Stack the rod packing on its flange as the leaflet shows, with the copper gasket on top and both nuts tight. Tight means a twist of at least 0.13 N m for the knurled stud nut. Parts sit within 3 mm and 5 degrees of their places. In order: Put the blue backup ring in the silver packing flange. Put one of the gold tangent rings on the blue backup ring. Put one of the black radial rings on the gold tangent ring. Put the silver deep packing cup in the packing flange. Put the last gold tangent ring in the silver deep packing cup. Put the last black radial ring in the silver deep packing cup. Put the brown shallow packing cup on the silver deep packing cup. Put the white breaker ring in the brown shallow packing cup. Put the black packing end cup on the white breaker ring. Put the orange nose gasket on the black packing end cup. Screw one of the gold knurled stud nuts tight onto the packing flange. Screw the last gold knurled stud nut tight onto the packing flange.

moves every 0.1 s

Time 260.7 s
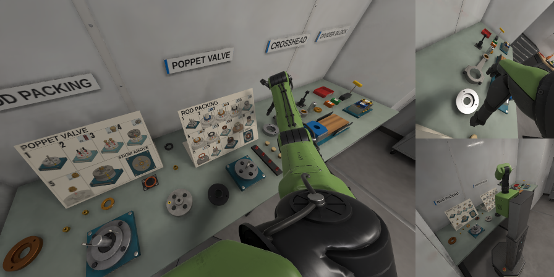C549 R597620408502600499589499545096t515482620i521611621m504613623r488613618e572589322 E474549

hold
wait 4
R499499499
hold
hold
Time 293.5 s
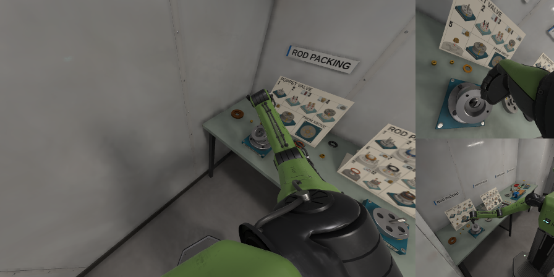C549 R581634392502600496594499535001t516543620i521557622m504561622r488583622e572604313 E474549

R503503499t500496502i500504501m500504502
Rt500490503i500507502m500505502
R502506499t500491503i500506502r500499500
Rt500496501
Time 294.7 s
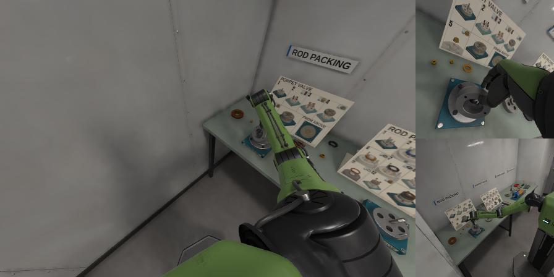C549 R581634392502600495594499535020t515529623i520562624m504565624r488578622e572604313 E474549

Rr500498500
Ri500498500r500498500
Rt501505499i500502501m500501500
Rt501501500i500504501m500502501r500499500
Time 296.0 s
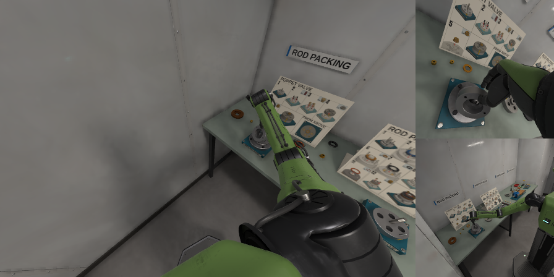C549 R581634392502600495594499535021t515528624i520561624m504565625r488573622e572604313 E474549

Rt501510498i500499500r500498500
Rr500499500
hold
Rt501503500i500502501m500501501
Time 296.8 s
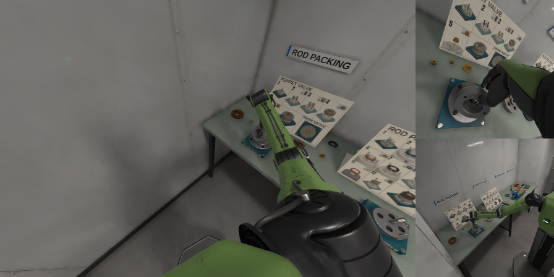C549 R581634392502600495594499535022t515527624i520563625m504566625r488570621e572604313 E474549

hold
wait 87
R501501501500500500500
hold
hold
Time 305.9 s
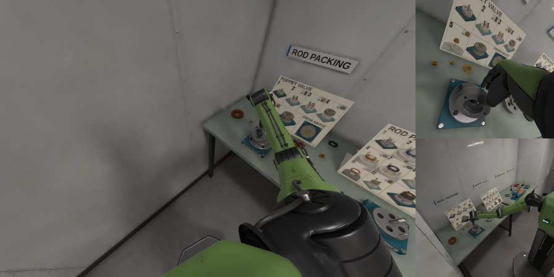C549 R581634392502600496594500535023t515527624i520563625m504566625r488570621e572604313 E474549

Rt501508498i500499500
Rt501509498
R500500500500500500500t501512497i500496499m500497499
Rt501513497i500496499
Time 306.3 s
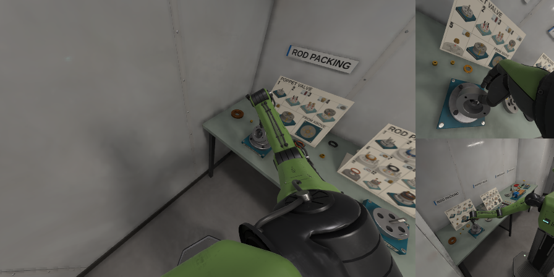C549 R580633392502600496593500536018t514530624i520560624m504564624r488570621e572604313 E474549

R501501500i500496499m500497500r500499500
Rt501507498i500499500m500499500r500500501
Rt501503499i500502500
R503505499t501501500i500504501m500502501r500501500
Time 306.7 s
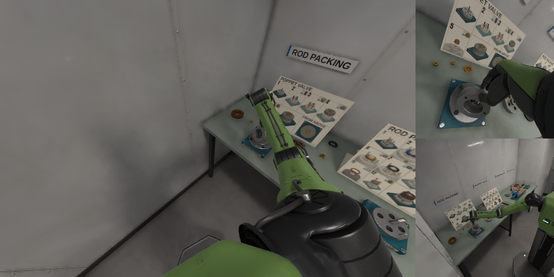C549 R580633393502600497593499536013t515533623i520560624m504563624r488570622e572604313 E474549

R505508498498501500500t500495501i501509501m500507501r500503500
R504510496t500487501i501514501m500511501r500505500
R502509496500503500500t499485501i500513501m500511500r500505500
R500510496502504500500t498484501
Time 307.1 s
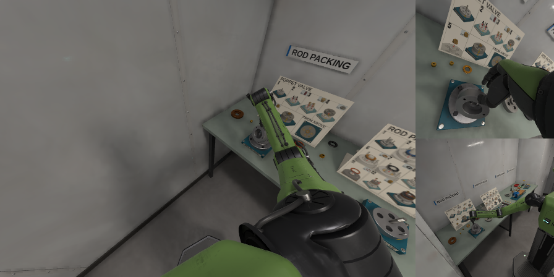C549 R581633393501600497594500533033t516526623i521574625m504574625r488576622e572603314 E474549

R499511496503504500500t498484502r500502500
R499513495501503500500t498486502i500501500
R500517495500501500500t497489501
R502520496
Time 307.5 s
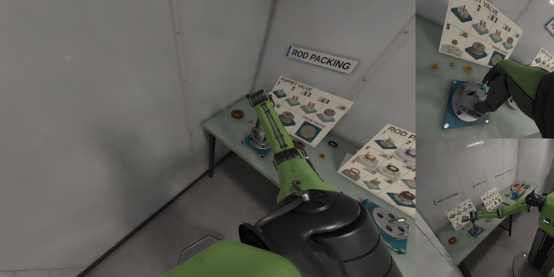C549 R580633393500600501595499530054t517507624i521576626m504576625r488577622e572604313 E474549

R504520496499499499500t496504500
R504522495t497507501
R505523493498499498500t498509501
R507524493t499512501
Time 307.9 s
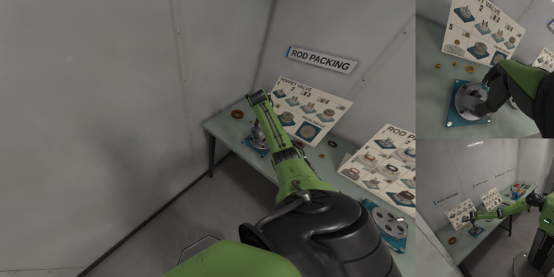C549 R578634395499600501595501532055t514506624i521576626m504576625r488577622e571605315 E474549

R509524492t499514501
R511524492t500517501
Rt501518501
Rt501519501
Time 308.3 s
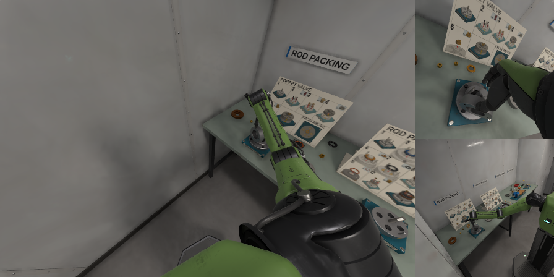C548 R578634396498600501595502532048t514513624i521576626m504576625r488577622e570604316 E474549

R512525490t501517500
Rt501515500
R513525490t501515500
R513524491498499496500t501514499
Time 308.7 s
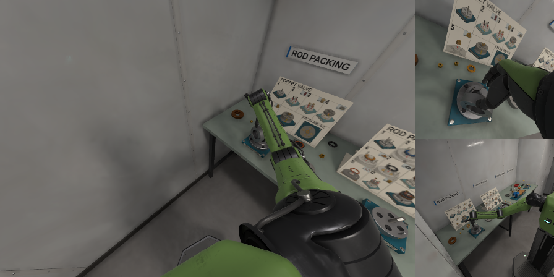C548 R578634396498600501595502532045t515516625i521576626m504576625r488577622e571604316 E474549

R513522492t501514499
R512520493498498496500
R511517493499498496500
R509514494499497496500t498514498
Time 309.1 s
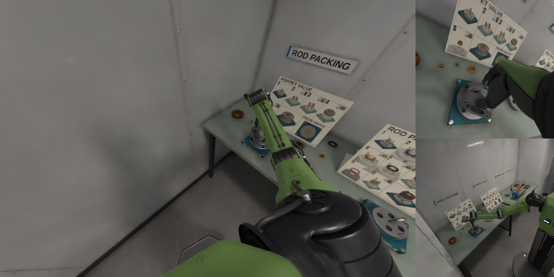C549 R577633395499600501594501535044t517518625i521576626m504576625r488577622e571605315 E474549

R508512494499497497500
R507510495
R507508496499498498500t498509499
R508508497499499498500t498505499
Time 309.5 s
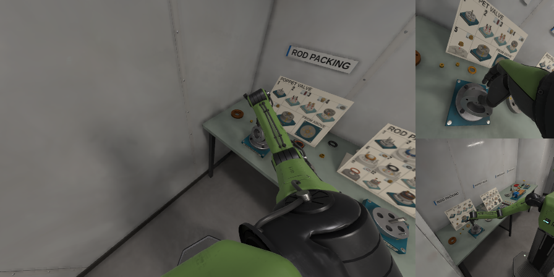C549 R577633395500600501593500537032t515529623i521576626m504576625r488577622e571605314 E474549

R509508497499500498500t499499500
R509508497499502499500t499494501
R509507498500503499500t500491502
R509503499500503499500t500492501
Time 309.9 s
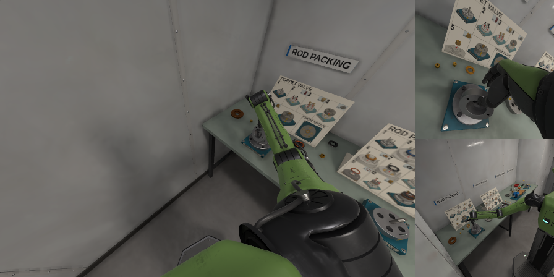C549 R580635394501600500594499535039t514522624i521576626m504576625r488577622e572605312 E474549

R509501499500503499500t501494501
R509501500500503500500t500496500
R509500501500503500500t500498500
R509501501500503500500
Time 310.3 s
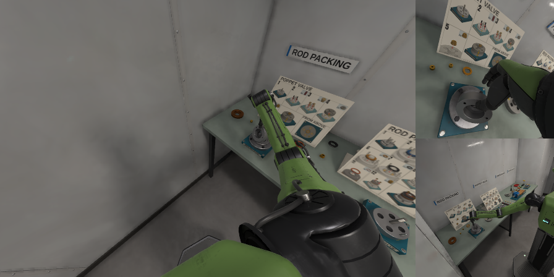C549 R583634394501600500595499531049t515512625i521576626m504576625r488577622e573604313 E474549

R510501501500503500500t500504500
R510501501500503500500t500508500
R509500501t500512499
R506498501t501514499
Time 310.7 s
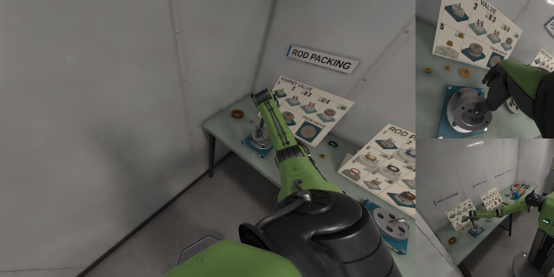C549 R586634395501600500596499528053t514508625i521576626m504576625r488577622e573602314 E474549

R504495502t501516499
R503493501t501516499
R503493501t502516498
R502495501t502514498
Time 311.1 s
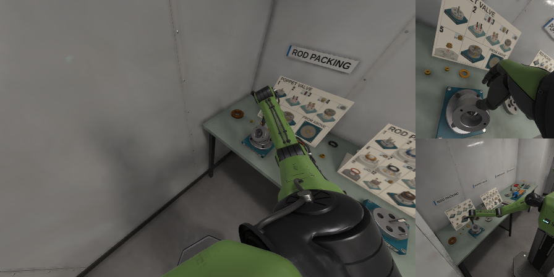C549 R586631395501600500596499528045t515516624i521576626m504576625r488577622e573601315 E474549

R502496501t501511499
R500497500t500497501
Rt499492501
Rt499492501
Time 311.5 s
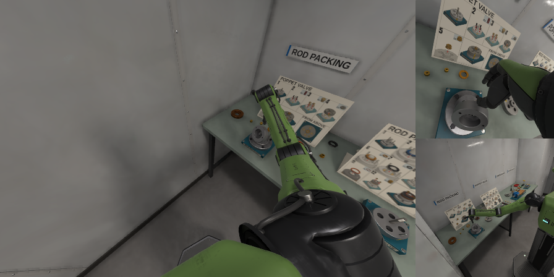C549 R586630395501600500596499528041t515520624i521576626m504576625r488577622e573600315 E474549

hold
R500500500
hold
R498500499t500497500i500503500m500503500r500503500
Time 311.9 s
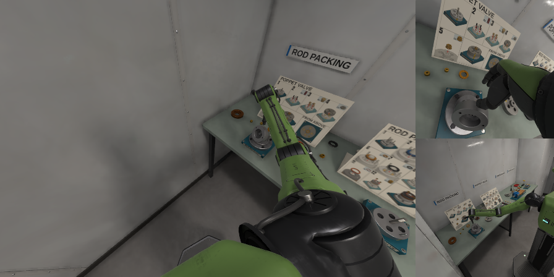C549 R586630395501600500596499528044t515517624i521576626m504576625r488577622e573600315 E474549

R496500497
R492501494
R488501492
R486502491
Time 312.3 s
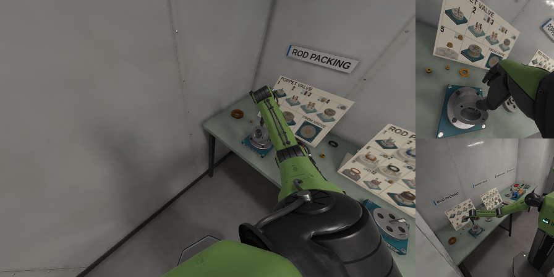C549 R583630393501600500596499528049t515515624i521579626m504579625r488580622e573602314 E474549

R486502492
R489503494499499500500
R493502496
hold
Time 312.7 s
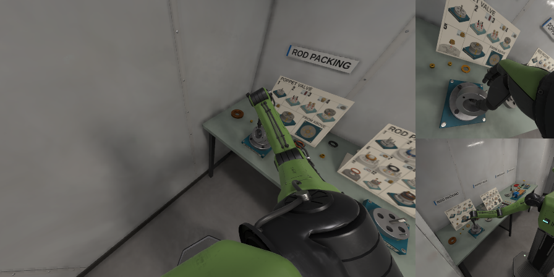C549 R579631390501600499596499529049t515515624i521579626m504579625r488580622e572604312 E474549

hold
R499500500
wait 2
R500501500500500500500
R500502500
R500504500
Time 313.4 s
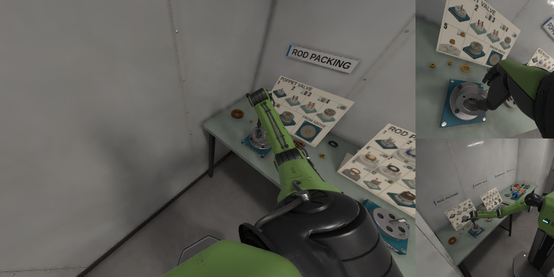C549 R579632390501600499596499529049t515515624i521579626m504579625r488580622e572604312 E474549

R500505500
R500506500
R500506499
R500505499
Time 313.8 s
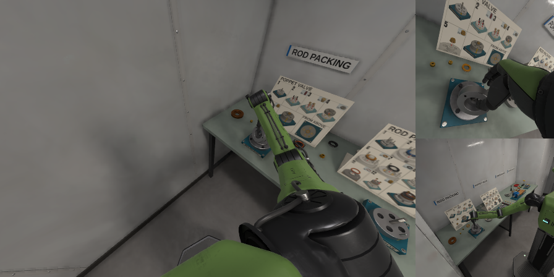C549 R579634390501600499596499529049t515515624i521579626m504579625r488580622e572605312 E474549

R499505499500499500500
R499505500
R500505500
R500505500
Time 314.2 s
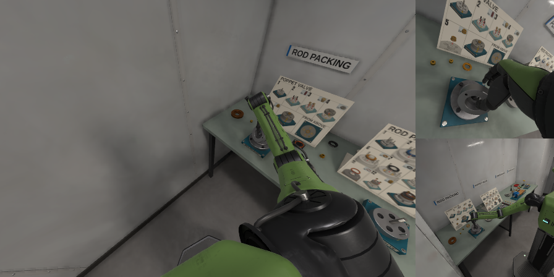C549 R579636390501600499596499530049t515515624i521579626m504579625r488580622e572606311 E474549

R500506500
R500506500500499500500
R500505500
R500505500
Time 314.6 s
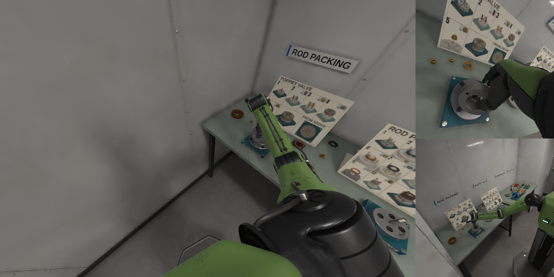C549 R579638390501600499595499531049t515515624i521579626m504579625r488580622e572607310 E474549

R500505500
R499504499
R499502499
hold
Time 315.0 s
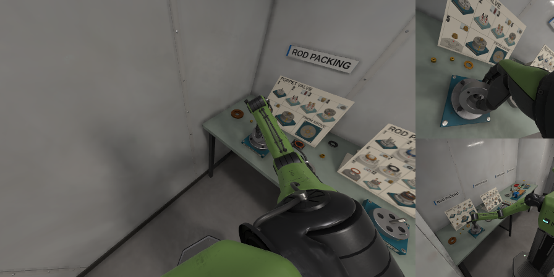C549 R579640390501600499595499531049t515515624i521579626m504579625r488580622e572607310 E474549

R500500500
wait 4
R500500501
hold
R500500500
hold
Rt500505500i500496500m500496500r500496500
